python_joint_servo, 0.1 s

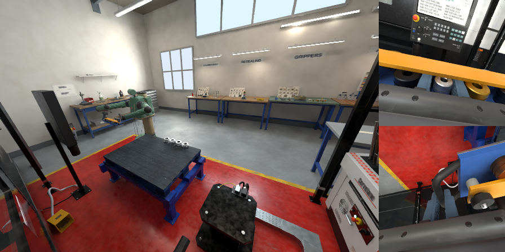R joints 88 29 -77 116 63 -98 81, 737 14 910, 49 1 -87, -2 100 0, 12. L joints 102 62 -119 136 -18 -75 -71, 737 264 902, 100 0 6, 0 -100 2, 31. Torso joints 453. Base. Camera 1646 2344 1537, -77 -51 -39, -53 84 -5
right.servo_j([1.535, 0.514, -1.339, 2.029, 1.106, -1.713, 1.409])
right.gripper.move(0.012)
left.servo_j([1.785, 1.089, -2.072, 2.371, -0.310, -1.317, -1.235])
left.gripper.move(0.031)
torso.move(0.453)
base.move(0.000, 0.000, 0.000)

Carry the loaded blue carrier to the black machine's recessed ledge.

right.servo_j([1.536, 0.515, -1.339, 2.031, 1.105, -1.717, 1.414])
right.gripper.move(0.000)
left.servo_j([1.792, 1.089, -2.071, 2.374, -0.310, -1.322, -1.252])
torso.move(0.454)
base.move(0.026, 0.000, 0.000)
